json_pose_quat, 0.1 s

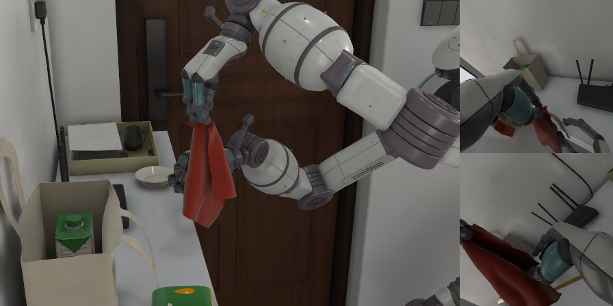R 862 82 1069, 23 97 -8, 97 -23 0, 28, tips 21 34 153, 30 82 155, 6 82 155. L 859 127 1245, 7 -7 -99, -71 -71 0, 0, tips 21 -48 152, 29 -64 155, 4 -58 153. Camera 1044 1404 1679, -18 -91 -37, -98 19 1
{"right": {"position": [0.862, 0.082, 1.069], "rotation": [0.421, -0.577, -0.457, -0.530], "gripper": 0.028, "thumb": [0.021, 0.034, 0.153], "index": [0.030, 0.082, 0.155], "middle": [0.006, 0.082, 0.155]}, "left": {"position": [0.859, 0.127, 1.245], "rotation": [0.020, 0.923, -0.381, 0.047], "gripper": 0.000, "thumb": [0.021, -0.048, 0.152], "index": [0.029, -0.064, 0.155], "middle": [0.004, -0.058, 0.153]}}

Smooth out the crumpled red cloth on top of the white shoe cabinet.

{"right": {"position": [0.860, 0.076, 1.069], "gripper": 0.023, "thumb": [0.021, 0.037, 0.153], "index": [0.030, 0.079, 0.155], "middle": [0.006, 0.078, 0.154]}, "left": {"thumb": [0.025, -0.079, 0.138], "index": [0.029, -0.042, 0.144], "middle": [0.007, -0.050, 0.148]}}
